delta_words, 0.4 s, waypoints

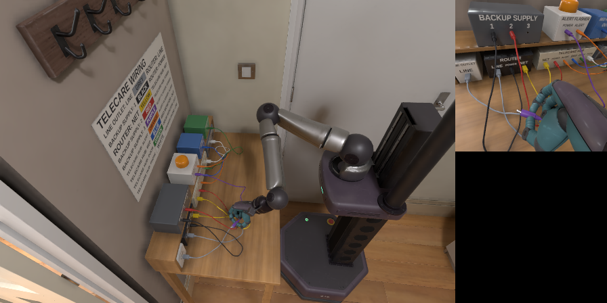R -29 955 481, -31 88 -36, -71 4 71, 0, tips 18 35 106, 19 56 108, 7 45 63, -10 43 56, -22 42 51. Base. Camera 1845, -5 73 68, 100 6 0

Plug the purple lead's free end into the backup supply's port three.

R left 51 up 48 away 34 cw 30 tipright 2 close 1t502512494i503488493m500500500r500500500l500500500 B500500500
